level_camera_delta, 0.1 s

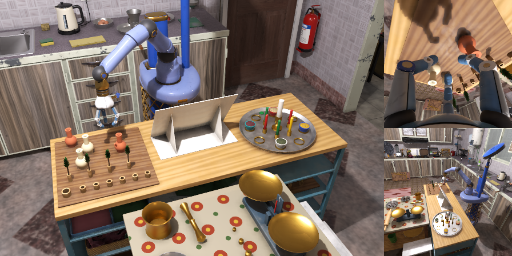R -416 1030 1448, 2 99 -15, 43 -15 -89, 46, tips 0 -31 147, 27 15 147, -27 16 147. Base. Camera 1176, 0 59 81, 100 0 0

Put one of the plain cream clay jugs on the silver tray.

R453502473498511500501t500500500i500500500m500500500 B500500500
